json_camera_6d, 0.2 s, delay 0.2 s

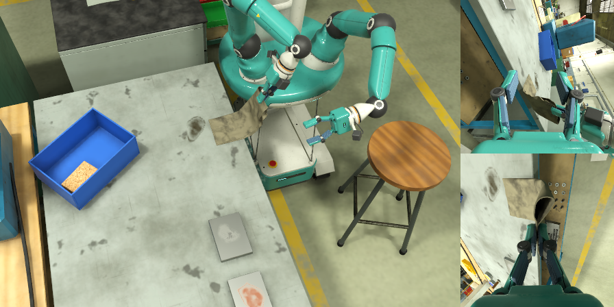R 109 -187 1610, -45 61 65, 84 4 54, 3. L 254 -65 1518, -93 36 -5, -26 -75 -61, 60. Camera 2222, 1 -56 -83
{"right": {"position": [0.109, -0.187, 1.610], "rotation": [-0.301, -0.794, 0.528, 0.840, 0.042, 0.542], "gripper": 0.003}, "left": {"position": [0.254, -0.065, 1.518], "rotation": [0.261, 0.558, -0.788, -0.258, -0.746, -0.614], "gripper": 0.060}}

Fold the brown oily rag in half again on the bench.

{"right": {"position": [0.089, -0.186, 1.598], "rotation": [-0.301, -0.794, 0.528, 0.919, -0.094, 0.383], "gripper": 0.005}, "left": {"position": [0.254, -0.065, 1.518], "rotation": [0.261, 0.558, -0.788, -0.259, -0.745, -0.614], "gripper": 0.060}}
